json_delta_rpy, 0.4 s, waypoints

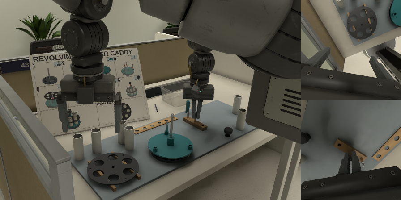R 497 -225 803, 0 0 -100, 76 65 0, 7. L 451 270 954, 0 0 -100, -71 -71 0, 110. Base. Camera -41 581 1268, 64 -66 -39, -71 -70 3

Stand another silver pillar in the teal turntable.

{"right": {"position": {"x": 0.5, "y": 55.8, "z": 57.2}, "rotation": {"roll": 0.1, "pitch": -0.1, "yaw": 0.4}, "grip": 0.00}, "left": {"position": {"x": -0.5, "y": -0.3, "z": 0.8}}, "base": {"forward": 0.0, "left": 0.0, "turn_left": -0.1}}
